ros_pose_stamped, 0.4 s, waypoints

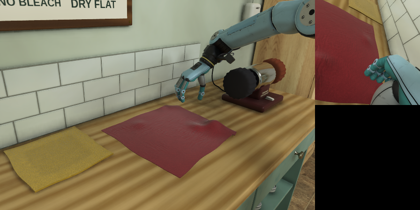R 584 -682 950, 2 0 -100, 93 36 2, 60, tips 15 9 124, 21 84 125, 4 84 125, -13 85 122, -28 87 109. Camera 710 195 1285, 0 -92 -39, -100 -2 3
pose: {position: {x: 0.5836, y: -0.6824, z: 0.9499}, orientation: {x: 0.568, y: 0.823, z: 0.005, w: 0.008}}
gripper: {position: 0.0602}
thumb: {thumb_x: 0.0148, thumb_y: 0.0090, thumb_z: 0.1244}
index: {index_x: 0.0212, index_y: 0.0843, index_z: 0.1255}
middle: {middle_x: 0.0041, middle_y: 0.0842, middle_z: 0.1253}
ring: {ring_x: -0.0128, ring_y: 0.0850, ring_z: 0.1219}
little: {little_x: -0.0277, little_y: 0.0870, little_z: 0.1094}

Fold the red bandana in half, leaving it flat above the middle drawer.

pose: {position: {x: 0.5077, y: -0.6004, z: 0.9331}, orientation: {x: 0.362, y: 0.932, z: 0.006, w: 0.002}}
thumb: {thumb_x: 0.0149, thumb_y: 0.0111, thumb_z: 0.1244}
index: {index_x: 0.0211, index_y: 0.0837, index_z: 0.1254}
middle: {middle_x: 0.0042, middle_y: 0.0835, middle_z: 0.1253}
ring: {ring_x: -0.0128, ring_y: 0.0836, ring_z: 0.1219}
little: {little_x: -0.0277, little_y: 0.0855, little_z: 0.1094}
